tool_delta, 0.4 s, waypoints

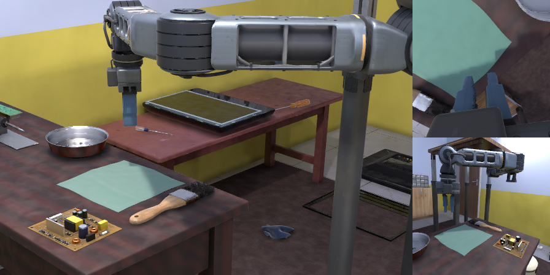R -159 478 1448, 1 100 0, -16 1 99, 18. Camera 1355, 1 34 94, 100 -2 0

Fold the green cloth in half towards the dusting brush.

R513564578499501510500
